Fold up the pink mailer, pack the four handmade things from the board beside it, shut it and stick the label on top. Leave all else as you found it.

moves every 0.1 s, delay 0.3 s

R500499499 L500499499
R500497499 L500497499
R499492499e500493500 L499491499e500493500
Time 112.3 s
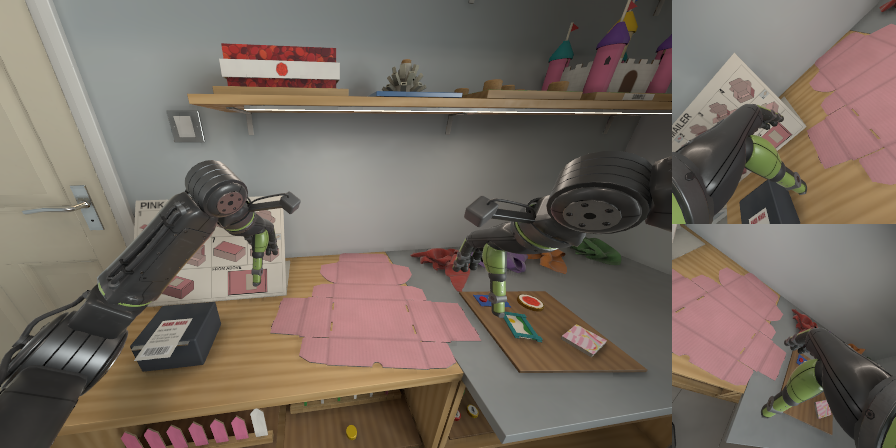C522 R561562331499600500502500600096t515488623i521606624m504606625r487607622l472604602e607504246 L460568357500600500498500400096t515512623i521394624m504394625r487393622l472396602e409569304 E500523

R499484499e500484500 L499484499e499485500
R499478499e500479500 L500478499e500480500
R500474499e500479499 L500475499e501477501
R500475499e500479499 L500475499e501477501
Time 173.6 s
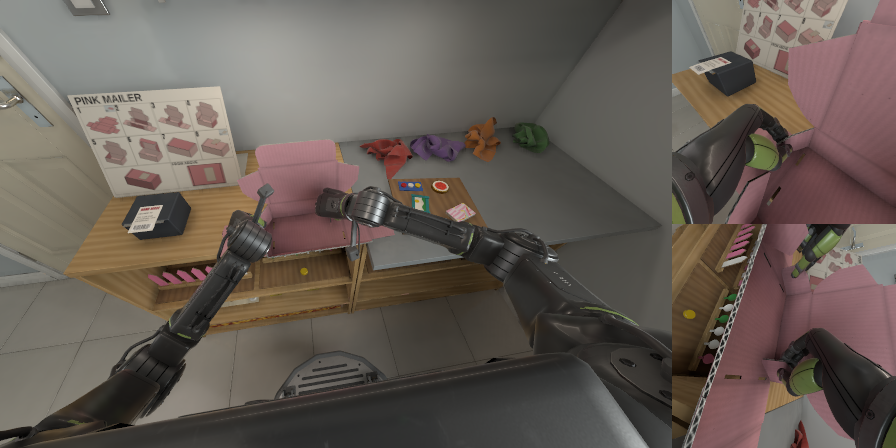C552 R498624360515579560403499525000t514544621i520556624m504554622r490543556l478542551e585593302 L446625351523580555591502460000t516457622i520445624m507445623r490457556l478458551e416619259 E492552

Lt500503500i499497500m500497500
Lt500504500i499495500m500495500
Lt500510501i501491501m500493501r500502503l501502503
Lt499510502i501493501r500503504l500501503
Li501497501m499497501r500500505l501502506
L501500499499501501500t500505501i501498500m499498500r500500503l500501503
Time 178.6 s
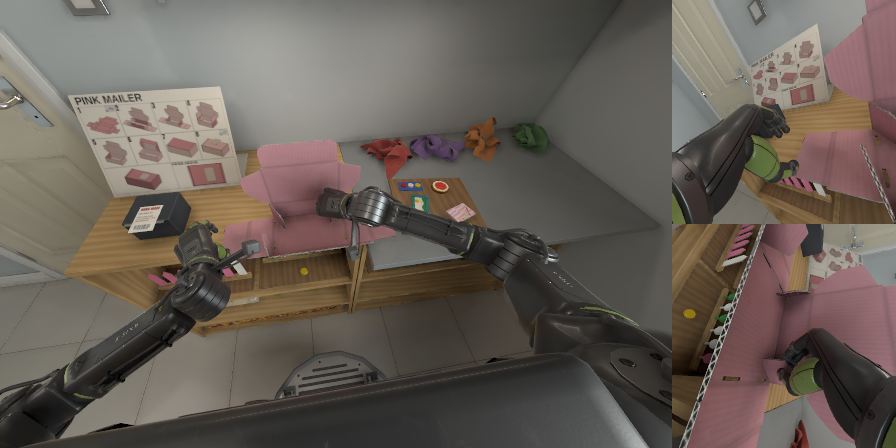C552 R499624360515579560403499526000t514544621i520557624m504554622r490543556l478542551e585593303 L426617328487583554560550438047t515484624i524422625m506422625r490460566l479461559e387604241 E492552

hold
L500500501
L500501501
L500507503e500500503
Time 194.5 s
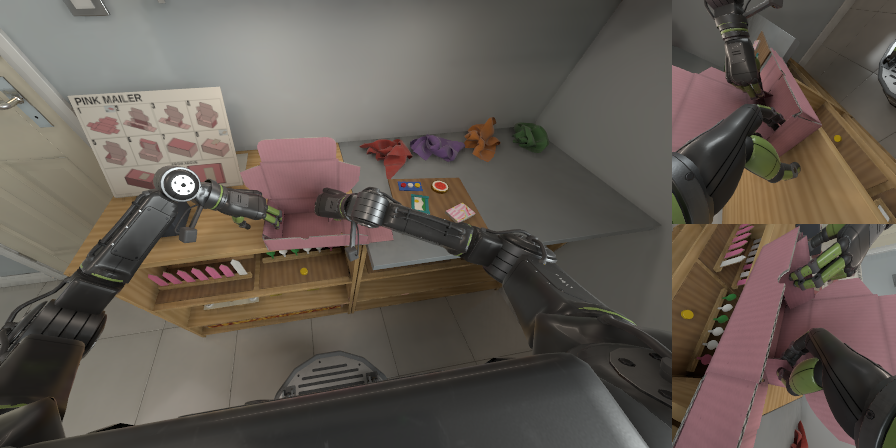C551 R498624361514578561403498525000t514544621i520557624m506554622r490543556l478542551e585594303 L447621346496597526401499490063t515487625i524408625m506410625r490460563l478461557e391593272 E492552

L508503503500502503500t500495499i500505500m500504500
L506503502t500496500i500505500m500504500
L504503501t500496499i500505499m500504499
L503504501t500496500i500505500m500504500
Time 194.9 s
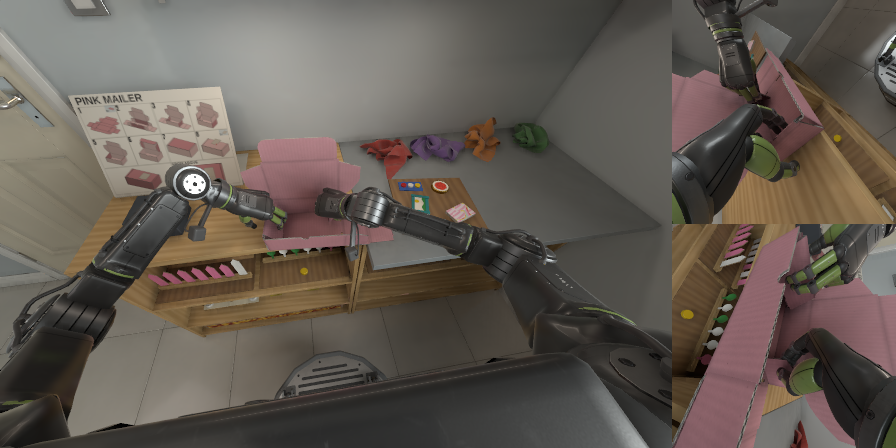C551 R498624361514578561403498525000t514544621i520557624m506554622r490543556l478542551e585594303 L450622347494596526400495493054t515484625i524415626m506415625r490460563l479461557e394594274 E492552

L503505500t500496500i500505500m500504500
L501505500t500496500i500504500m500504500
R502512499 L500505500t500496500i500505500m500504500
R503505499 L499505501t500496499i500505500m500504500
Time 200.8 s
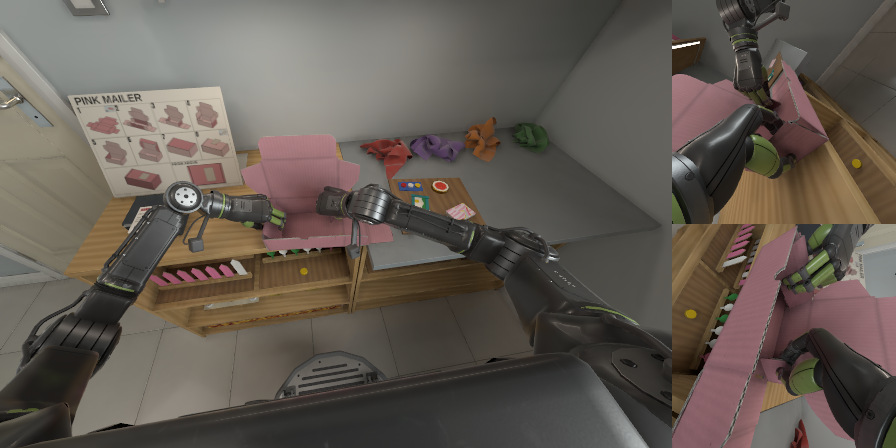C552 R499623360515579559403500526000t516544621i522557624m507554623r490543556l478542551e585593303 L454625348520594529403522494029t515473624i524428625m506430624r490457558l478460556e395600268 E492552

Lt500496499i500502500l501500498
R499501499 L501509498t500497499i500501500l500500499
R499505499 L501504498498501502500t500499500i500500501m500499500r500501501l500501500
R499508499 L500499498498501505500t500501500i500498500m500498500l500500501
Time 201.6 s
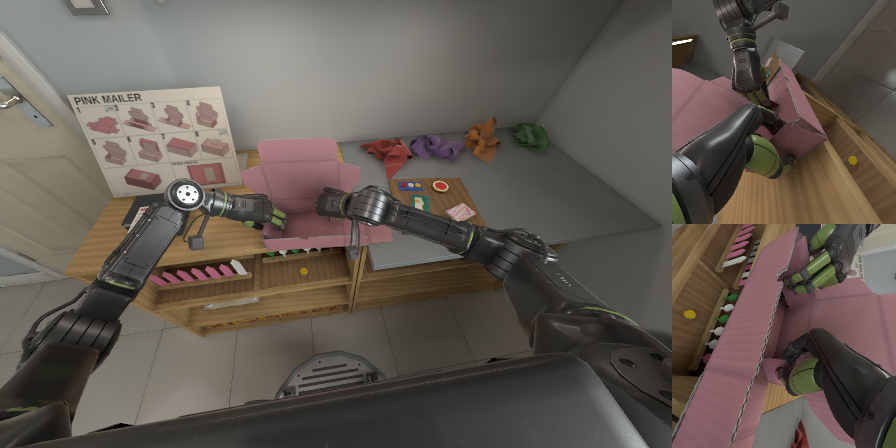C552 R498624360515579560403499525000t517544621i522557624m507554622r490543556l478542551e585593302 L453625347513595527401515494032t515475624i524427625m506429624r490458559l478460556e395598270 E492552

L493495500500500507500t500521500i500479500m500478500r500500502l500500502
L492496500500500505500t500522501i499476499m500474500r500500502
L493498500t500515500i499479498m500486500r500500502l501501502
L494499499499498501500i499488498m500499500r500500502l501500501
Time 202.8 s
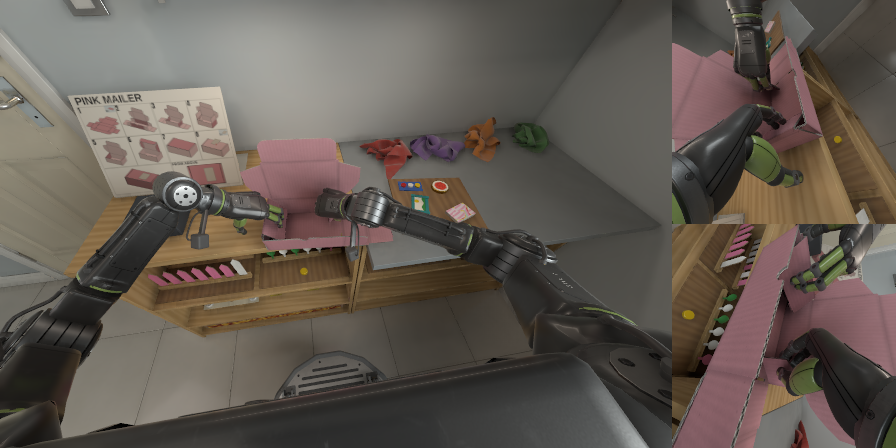C551 R498624360514578560403498525000t515545620i522558624m502553622r490543556l478542551e585594302 L448621344493597522406501466081t515499624i524404625m506404625r490459565l479461559e390595268 E492552

L504501496498482499500m500509500
L504501496497481500500i500501500m499510500e503504500
L504501497497481500500i500498500m499511500
L504501497497481500500
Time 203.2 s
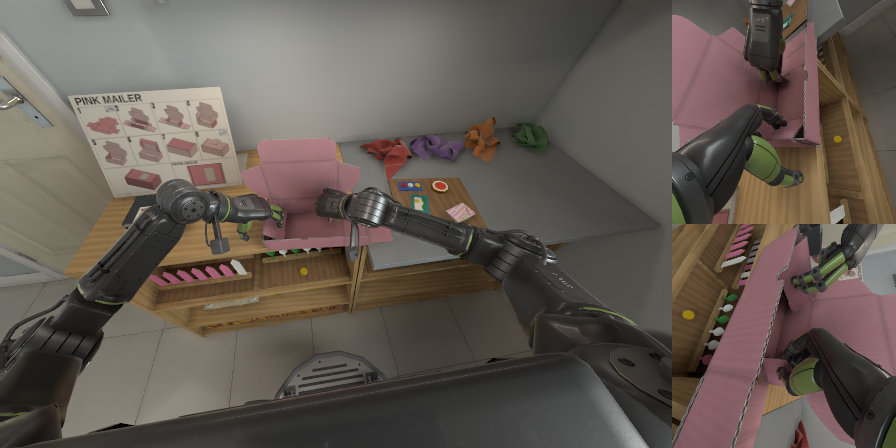C551 R498624360514578560403498525000t515545620i522558624m502553622r490543556l478542551e585594302 L450620341490598517418501443079t515499624i524408625m507403625r490460566l479461559e390597266 E492552

L503501498497481499500m498512499
L503501498497481499500
L504502499497481500500m498513499
L504502499497481500500
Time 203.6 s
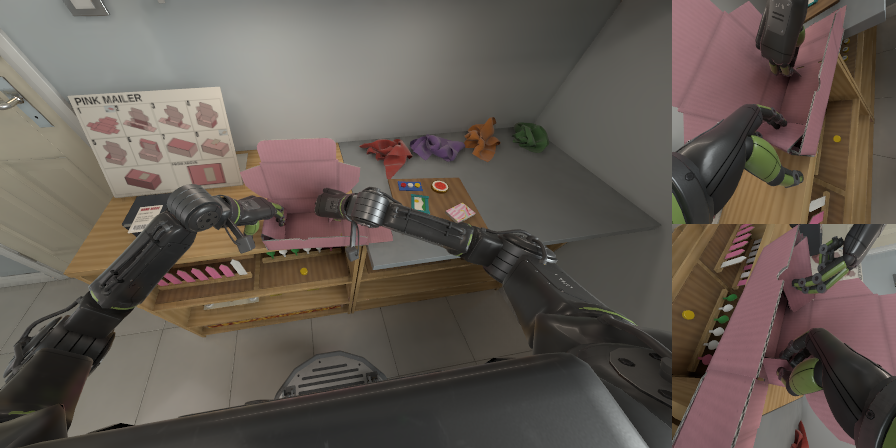C551 R498624360514578560403498525000t515545620i522558624m502553622r490543556l478542551e585594302 L453620339487599511437500423079t515499624i524407625m508403625r490460566l479461559e393599267 E492552

L503503499497481500500m497512500
L503503500496481500500m497512500
L503503501496480500500
L503503502496480500500
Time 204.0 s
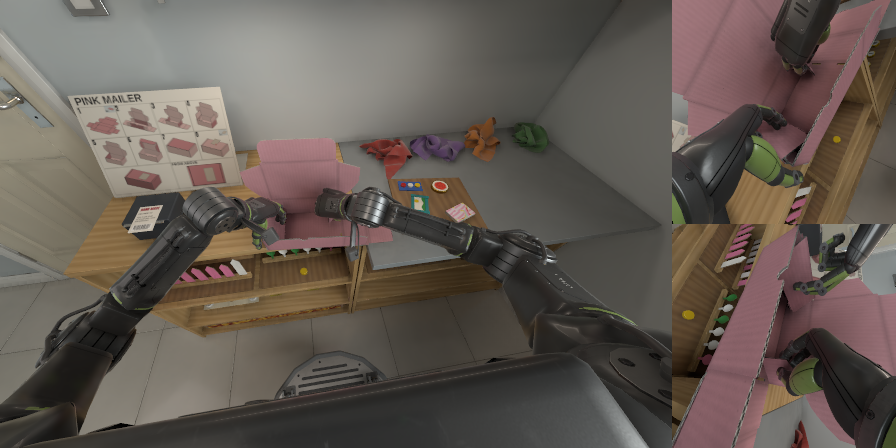C551 R498624360514578560403498525000t515545620i522558624m502553622r490543556l478542551e584594302 L456619339488599505459500409078t515499624i524407625m508406625r490460566l479461559e398603269 E492552

L502504503496482500500m496512500
L500505505497484500500
L497506509497487501500
L493507513497491501500m496508501
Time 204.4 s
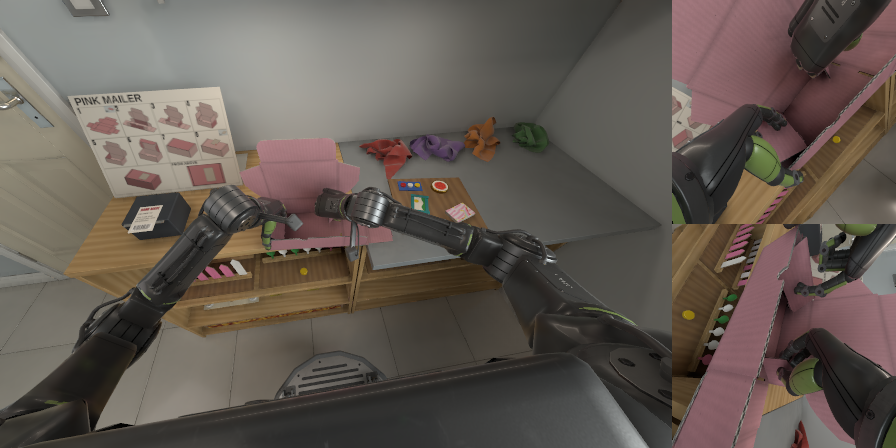C551 R497624360514578560403498525000t515545620i522558624m502553622r490543556l478542551e584594302 L459619339489599499485497401077t515499624i524407625m508408625r490460566l479461559e406605274 E492552

L490508509m496503501
L488509504498497500500t501497501m496499502
L487510501498497500500t502496501m496496502
L488510501498498499500m496495502
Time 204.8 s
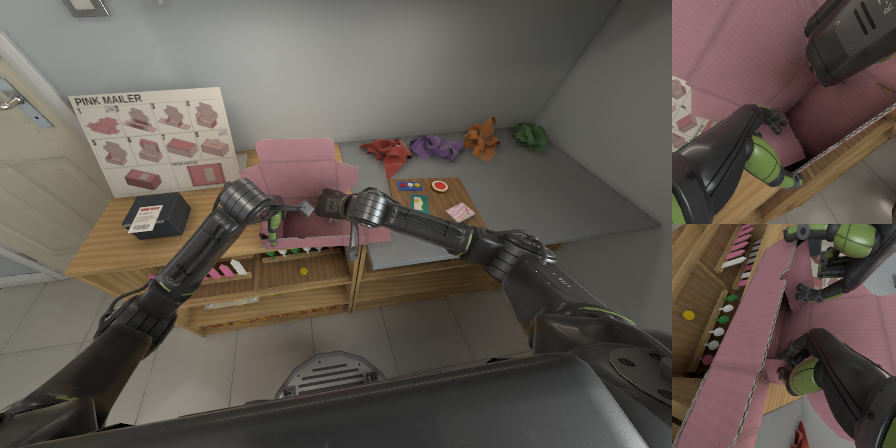C551 R497624360514578560403498525000t515545620i522557624m501554622r490543556l478542551e584594303 L459619343490599496499496400076t514503624i524407625m507416624r490460566l479461559e411606278 E492552

Lt501500500m496493502
Lt500501500m496491502
Lm496492502
Lm496491502
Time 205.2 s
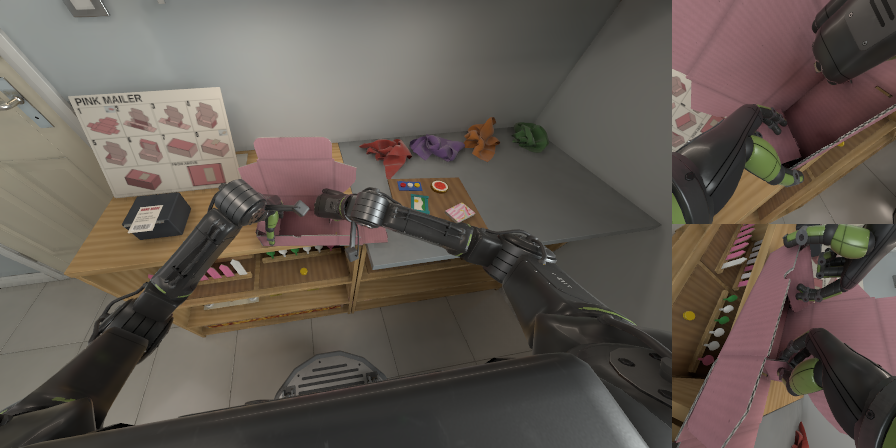C551 R497625360514579560403498525000t514545620i522557624m501556623r490543556l478542551e584594303 L457621344492600497499497400074t515499625i524407625m506414625r490460566l479461559e409606276 E492552

R503511502 L495507500m496490502
L499503500499499500500m497489501
R502512502 L502500501500500498500m497488501
L500499503500502492500m498490500
L496497504499504486500
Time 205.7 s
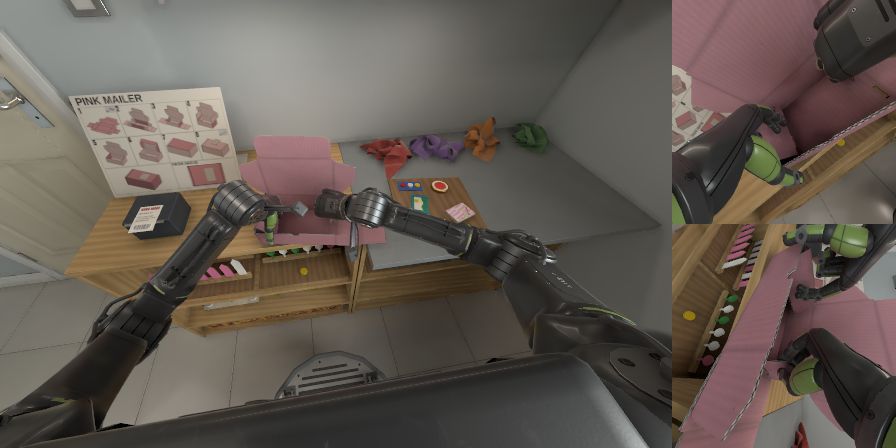C551 R497625360514578560403498524000t514545620i522557624m501556623r490543556l478542551e584594303 L457620344492600497499497400076t515500625i524407625m505412625r490460566l479461559e409606276 E492552

L494497504499504484500m499498500
L495497504499503484500m500501500
R504512501 L496497503500502484500m500502500
L497497503500500484500m501503500
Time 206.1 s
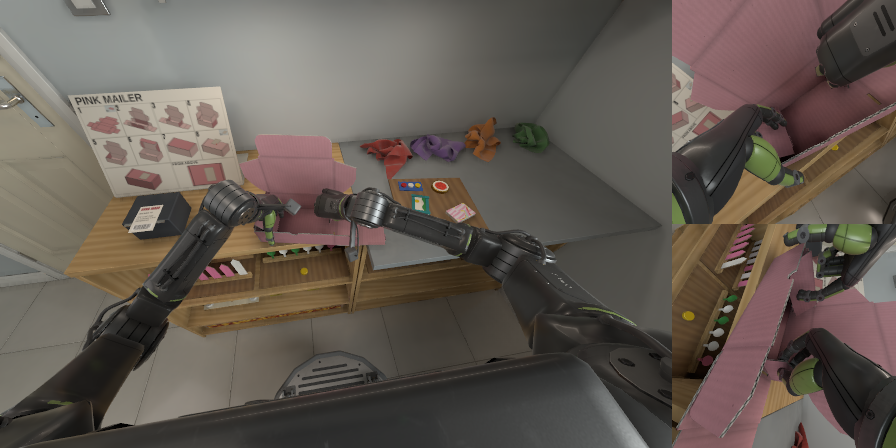C551 R497625360514578560403498525000t514545620i522557624m501555623r490543556l478542551e585594302 L458620344503600497495498400081t515500625i524407625m503401626r490460566l479461559e408607273 E492552

L497498504500499484500m501503500
L497498505500498486500m501503499
L500499505499494492500m502503499
L502499506497491497500
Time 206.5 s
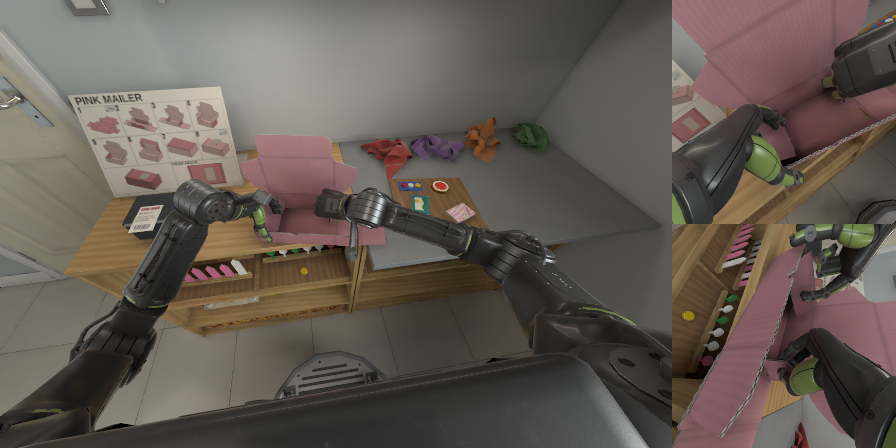C551 R497625360514578561403498525000t514545620i522557624m501555623r490543556l478542551e585594302 L457618345527596497492499400081t515500625i524407625m503402626r490460566l479461559e405609267 E492552

L503500507495490500500m502501500
L502500507496491500500t500499500
L502502505498495500500t501498500
L501505502t501497500
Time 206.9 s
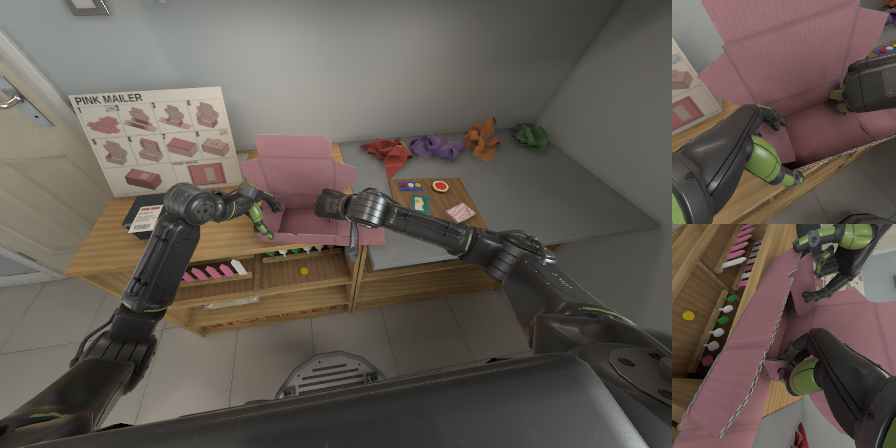C551 R497625360514578561403498525000t514545620i522557624m501555623r490543556l478542551e585594302 L457617347540592498500497400079t515501624i524407625m506407625r490460566l479461559e406611265 E492552

L500506502
L499507501t501496500m499499500r500500501
Lt501496501
Lt501496501
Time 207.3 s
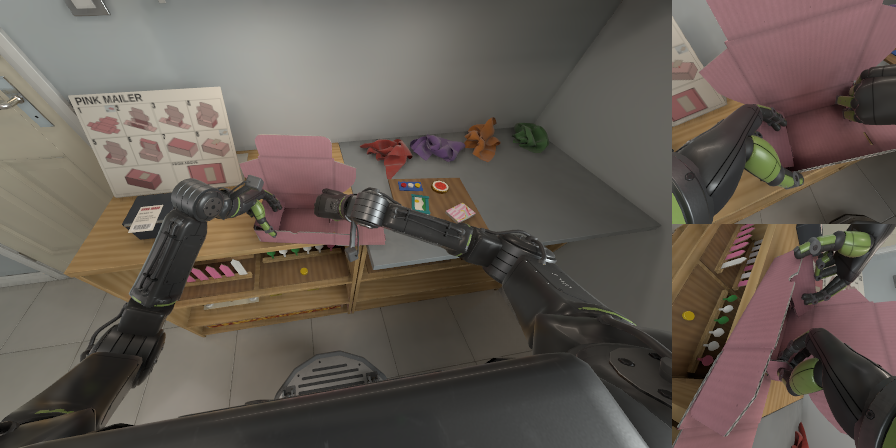C551 R497625360514578561403498525000t514545620i522557624m501555623r490543556l478542551e585594303 L458618349540591498508494400080t514502624i524407625m507407625r490460566l479461559e408611267 E492552

Lt501496501m499499500
Lr500499501
Lm498498500
hold
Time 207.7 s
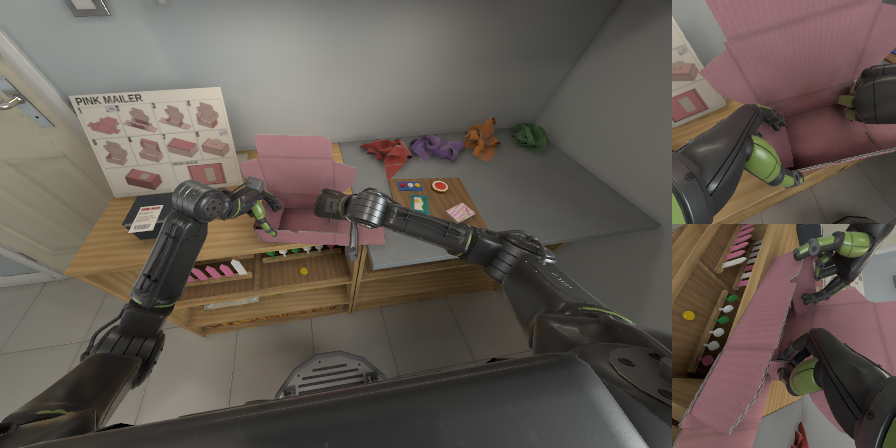C551 R497625361514578561403498525000t514545620i522557624m501555623r490543556l478542551e585594303 L457618349540592499508495400078t515501624i524407625m507407625r490460566l479461559e408611267 E492552

L499504501
L498499500499502498500
L497495500500503496500m499499501r500499501
L496495502502500495500
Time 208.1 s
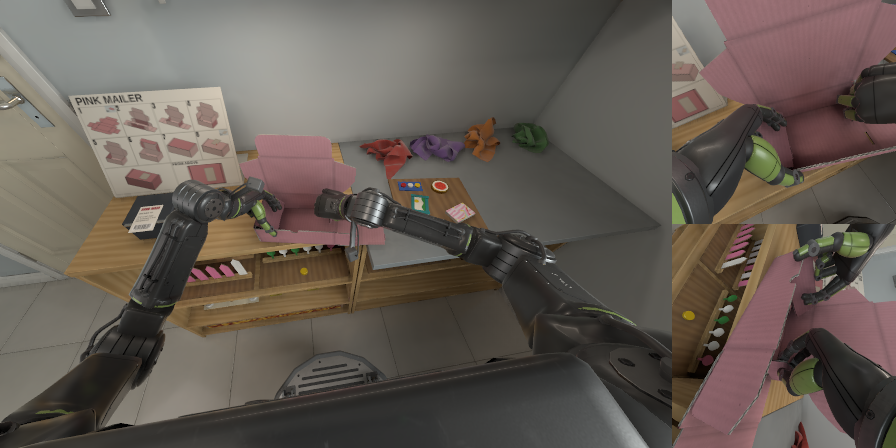C551 R497625361514578561403498525000t514545620i522557624m501555623r490543556l478542551e585594303 L457618349539592499508495400078t515500624i524407625m506407625r490460566l479461559e408611267 E492552

L497499503502497496500t500498500
L499504502501498498500r500500499
R503510501 L500507501501499499500
R502503500 L500509501501499500500t499498500m500500499
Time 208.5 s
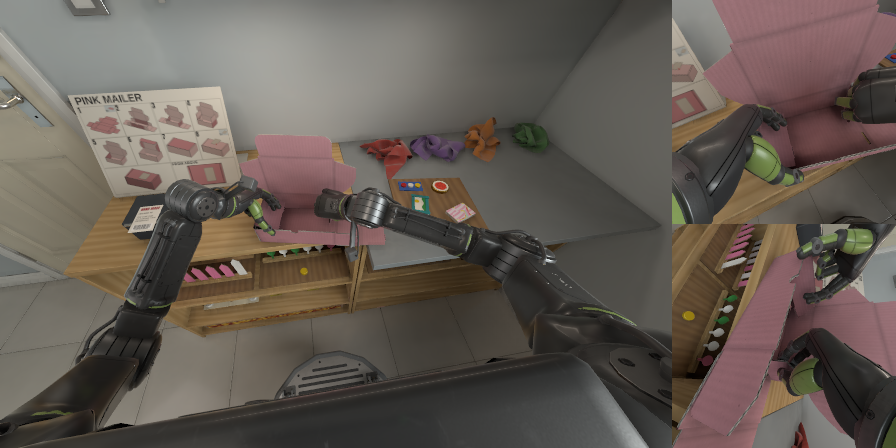C551 R497625360514578560403498525000t514545620i522557624m501555623r490543556l478542551e585594302 L457616349543590499506496400078t516499625i524407625m505406626r490459567l479461559e407611266 E492552

R501499500 L501509501500499500500r500501500
R500499500 L501508501499499500500m500499499
L501509500499499501500m500499500r500500501
L502510500499499505500
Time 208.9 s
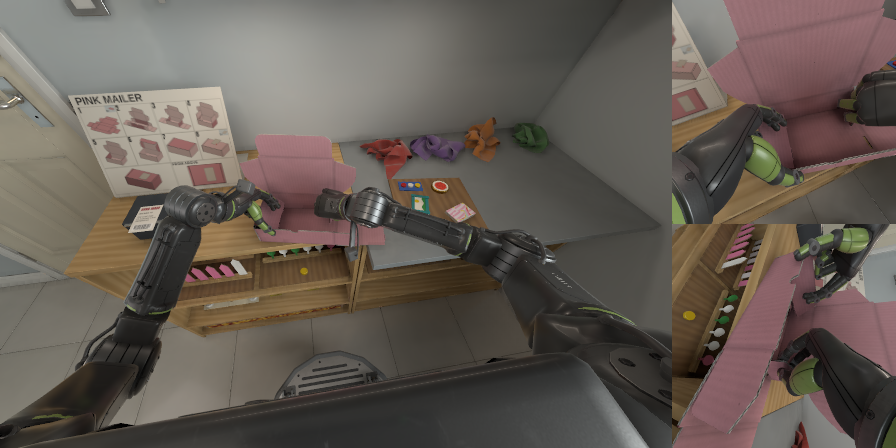C551 R498624360515579560403499525000t514545620i522557624m501555623r490543556l478542551e584594303 L456618349545589503508500400078t515500624i524407625m506407625r490460565l479461559e407612263 E492552

L502511500499499509500r500499502
L502512500499498510500m500498500
L502512500499498510500
L502512500498498511500r500498502
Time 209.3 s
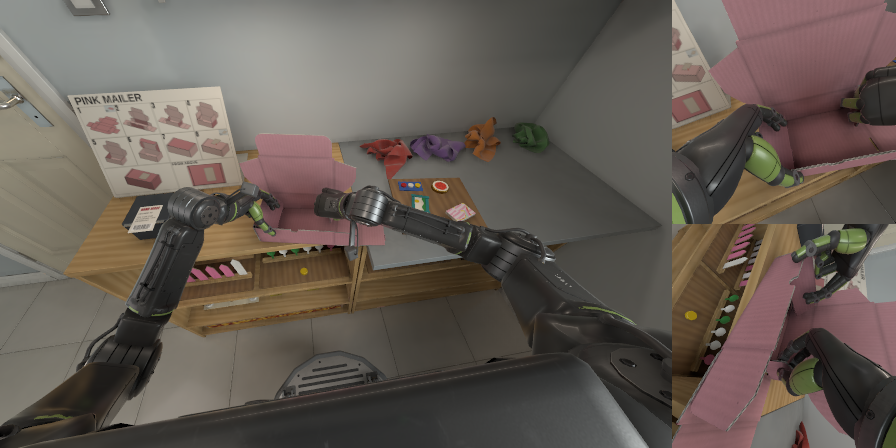C552 R497624360515579559403500525000t514545621i522557624m501555623r490543556l478542551e584593303 L456618350541591505510501400078t515500624i524407625m506408625r490461565l479461559e408612264 E492552

L502512500497498511500
L502512500496498511500
L501512500496499509500m499498501
L500510500497500505500t501496501
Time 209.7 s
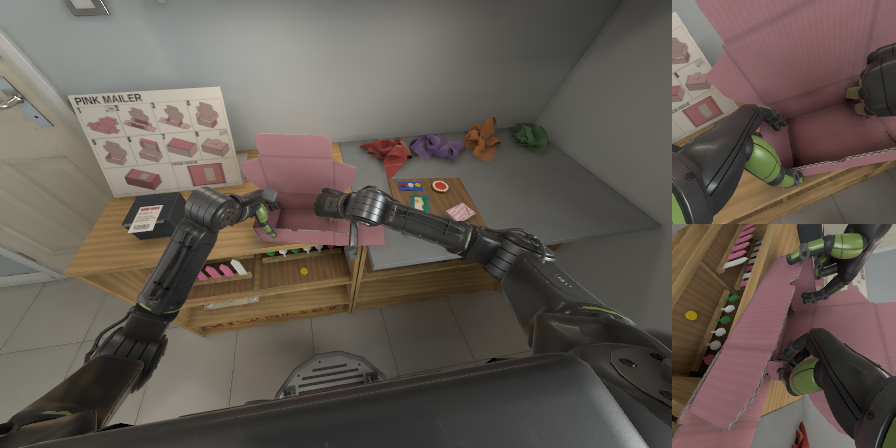C552 R497624360515579559403500525000t514545621i522557624m501555623r490543556l478542551e584593303 L456620350521597508513505401078t515500624i524407625m507407625r490460566l479461559e410611268 E492552

hold
hold
Lm499499500
L500509500498500500500t501496500
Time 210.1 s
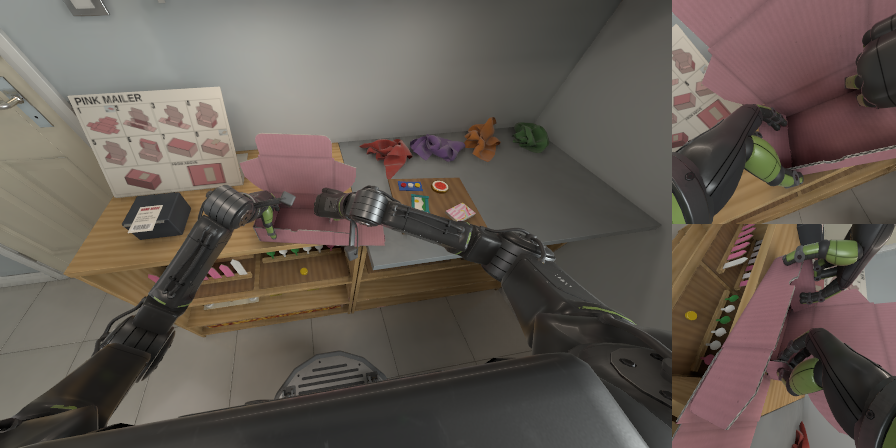C552 R497624360515579559403500525000t514545621i522557624m501555623r490543556l478542551e584593303 L456621350510599507514505401079t514500624i524407625m507406626r490459566l479461559e411611270 E492552

L500510500498500504500
R500499500 L500512500498500508500
L499512499499500509500
L498512499499500509500m498500500r499500501
L498512499498500509500
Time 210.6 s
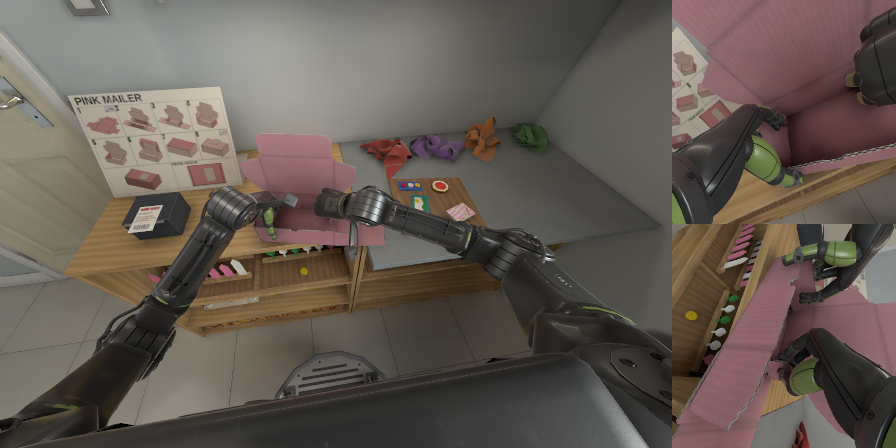C551 R497624360515579559403500525000t514545621i522557624m501555623r490543556l478542551e584593303 L456622350506600507514506401078t515500624i524407625m507406626r490459566l479461559e411610271 E492552

L497512500498499509500
L497511500498499509500
L496511500498499508500m499501499
Lt500496501
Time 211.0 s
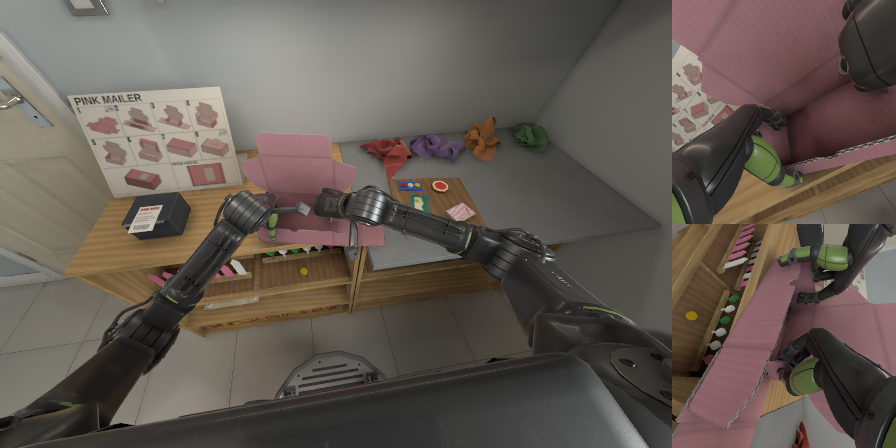C552 R497624360515579559403500525000t514545621i522557624m501555623r490543556l478542551e584593303 L455624350490599509513510401079t515500624i524407625m506406626r490459567l479461559e412610273 E492552

Lr501501499
hold
hold
R501507500 L498501498t501500500m498500501
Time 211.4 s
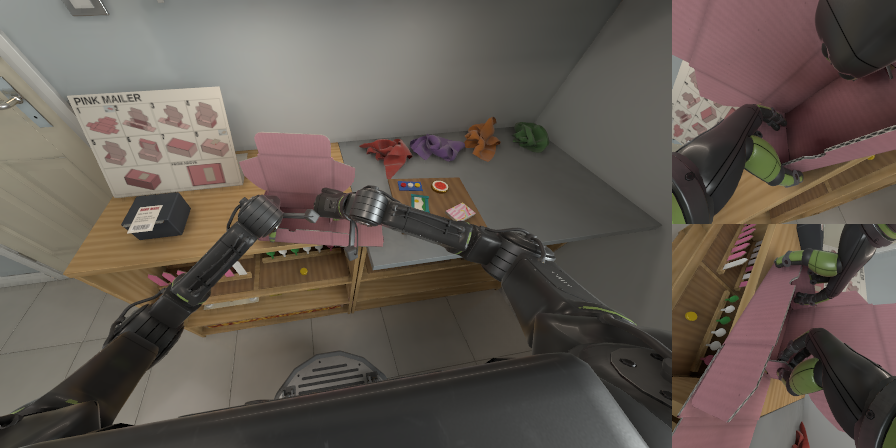C552 R497624359515579559403500525000t514545621i522556624m501556623r490543556l478542551e584593303 L454626350479597508512511401076t515498625i524407625m506407624r489459567l479461559e414609274 E492552

R501513500 L497500499
R502513500 L496495501498502498500t501501500e493495502
L494489503497505496500t500502500m499501501r500499500
L492487504497506492500r500499500
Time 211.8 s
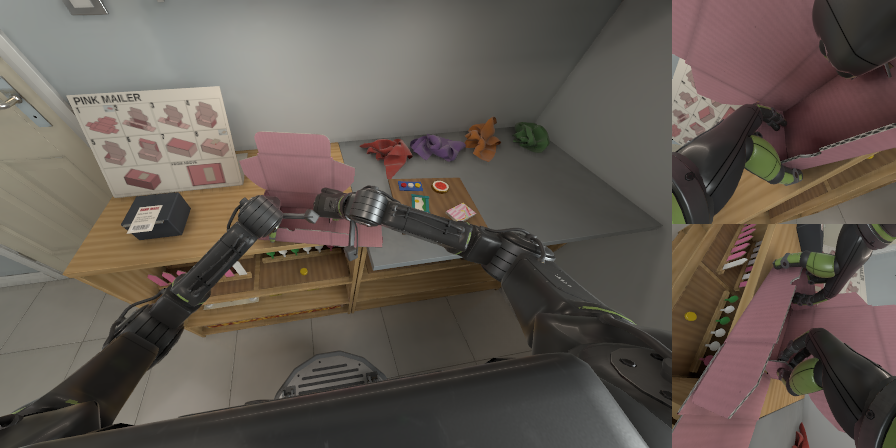C552 R497624359514579560403499525000t514545621i522556624m501555623r490543556l478542551e584594302 L454626350479598508512510401075t515497625i524407625m506406625r490460566l479461559e414609273 E492552

R503512500 L493488503498505488500t499502499
L494491502499505486500m499499500
L494495501499504486500
L495497501499503486500m499498499
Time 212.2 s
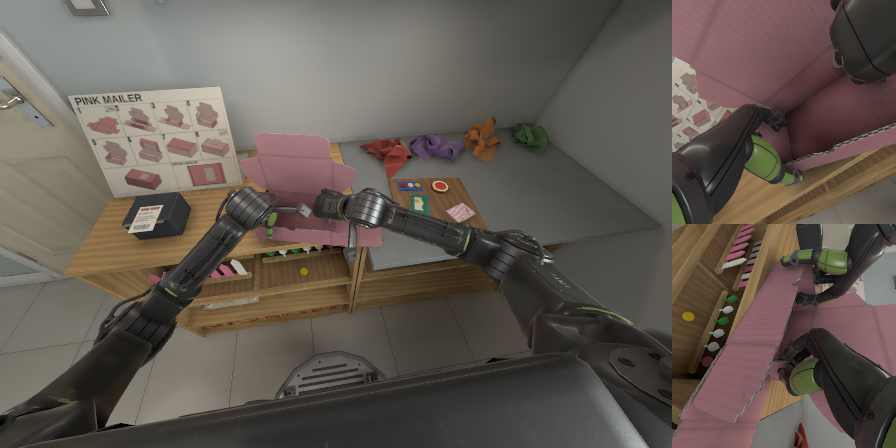C551 R496625360514578560403498525000t514545620i522557624m501555623r490543556l478542551e584594303 L453623351486599505506506400076t516499625i524407625m506408626r490460566l479461559e411607275 E492552

L496498501499502488500
L498502501499500493500
L498506501m499498500
L499509501t500499501m499498500
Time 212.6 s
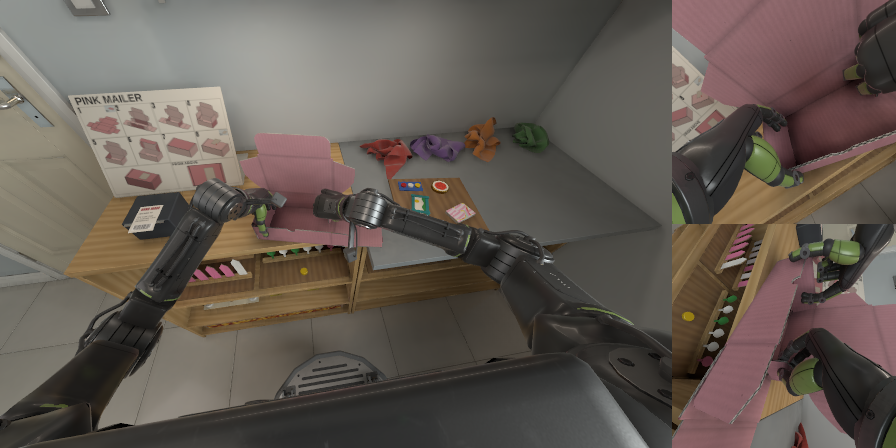C551 R497625360514578561403498525000t514545620i522557624m501555623r490543556l478542551e584594302 L452621351508600504500504400078t515500624i524407625m506408626r490460566l479461559e406607271 E492552

L499510501
hold
hold
hold
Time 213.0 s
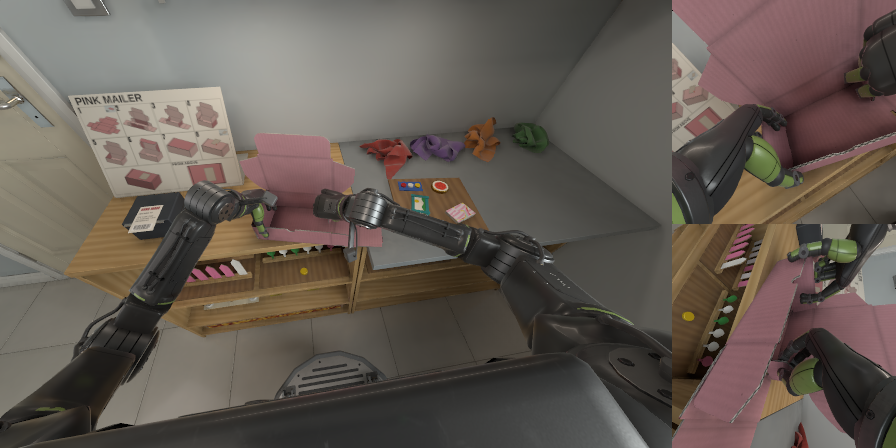C551 R497625360514578561403498525000t514545620i522556624m501555623r490543556l478542551e584594303 L452622351514599504500504400079t515501624i524407625m507407625r490460566l479461559e406608269 E492552

R501504500 Lt501497500
R500497499 Lt501496500m498498501r499501502
R499496499 L499509500500499503500
L499510499503499505500
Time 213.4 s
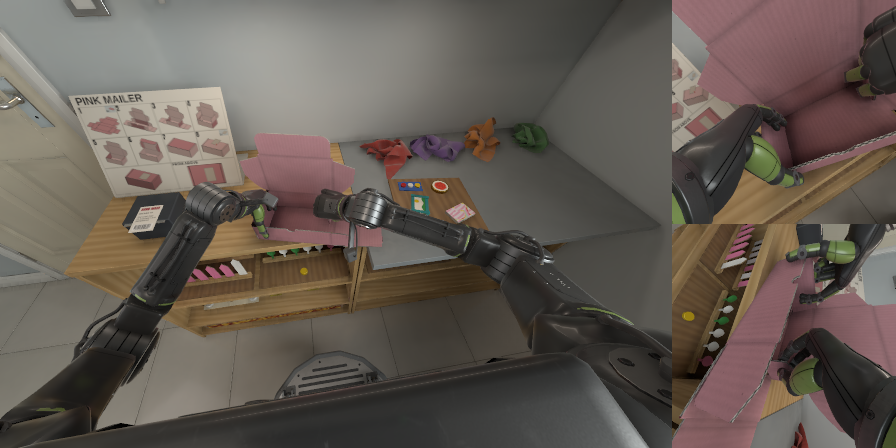C551 R497625360514578560403498525000t514545620i522556624m501555623r490543556l478542551e584594303 L452622352514599504500504400080t515502624i524407625m507407625r490459565l479461559e406609269 E492552

L500511499503498506500r500500503
L500512499501497507500t500495501
L500512499500497507500
L500512499500498507500m497497499
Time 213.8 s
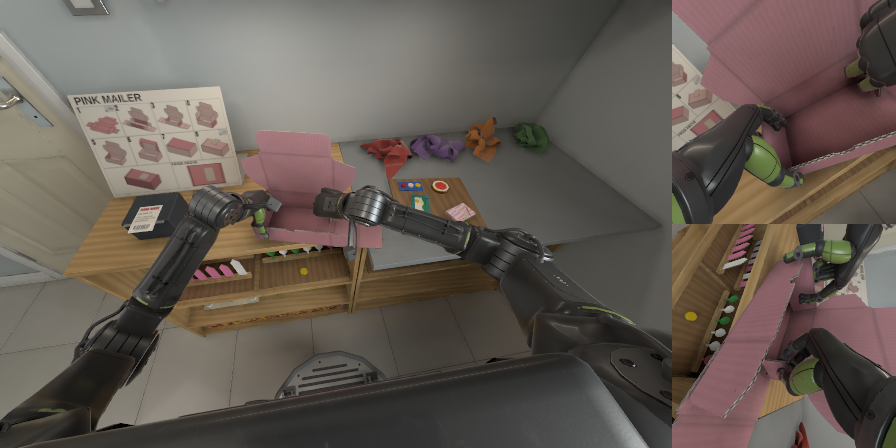C552 R497624359515579559403500525000t514544621i522557624m501555623r490543556l478542551e584594303 L451623352507599509500509400080t515502624i524407625m507408626r490460564l479461559e406609268 E492552

L499512499499497506500t501493501r500500504
L499511499499497506500
Lr501501505
Lt501495501m496497499
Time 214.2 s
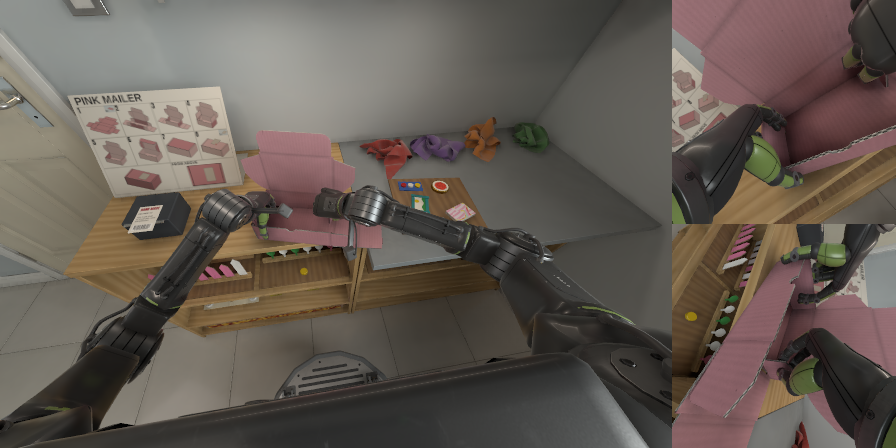C552 R497624359515579559403500525000t514544621i522556624m501555623r490543556l478542551e583594303 L451624352496599510500510401079t515501624i524407625m507407626r490460564l479461559e407609269 E492552

hold
hold
L499507499m495496500
L501502499500499500500
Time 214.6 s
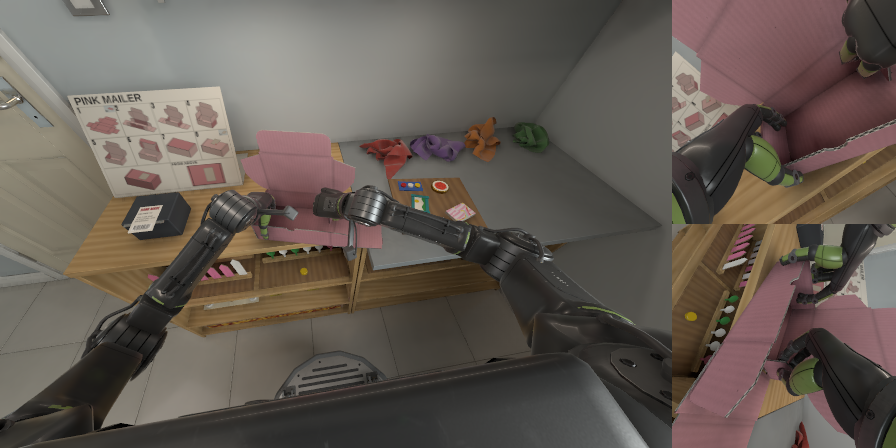C552 R497624359515579559403500525000t514544621i522556624m501555623r490543556l478542551e583594303 L451624352492599510501510401077t515499625i524407625m507407625r491460565l479461559e408609270 E492552

L504496499500500500500t501496500
L503493497498504500500r499500503
L500492495495507500500t501498500m498499500
L499492493494508501500t500502500m500501500r500499498
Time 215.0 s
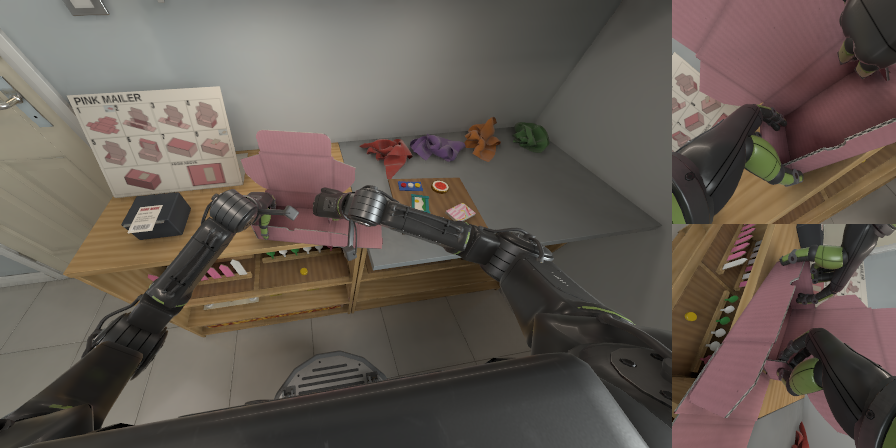C552 R497624359515579559403500525000t515544621i522557624m501555623r490543556l478542551e584594303 L452624351491599509500509400077t515498625i524407625m504405625r491461568l479461559e409609270 E492552

L500492493494508501500t500504500m503503500r500499497
L500495495496506500500m504503500r500500498
Lr500500499
Rt504531481
